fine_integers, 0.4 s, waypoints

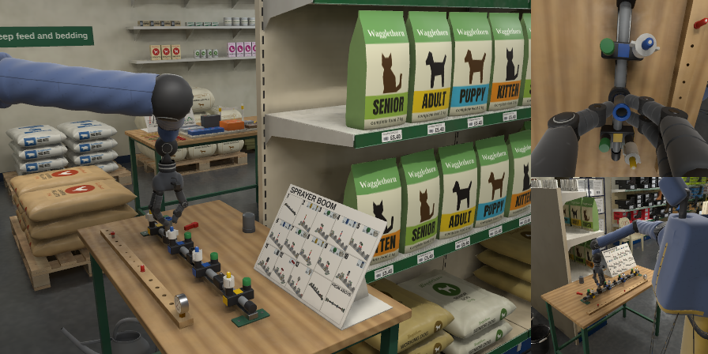R 564 -587 960, -2 3 -100, -72 69 3, 15, tips 0 -19 176, 15 17 178, -15 20 178. Base. Camera -946 -1317 1584, 93 23 -28, 24 -97 -1
56420,-58744,95984,12326,-28819,-496,1515,0,-1896,17607,1517,1701,17766,-1517,2037,17776,0,0,0

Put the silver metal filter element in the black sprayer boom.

56393,-58738,95910,12318,-28812,-500,2994,0,-2955,17628,1517,2858,17772,-1517,3039,17798,-3,1,0
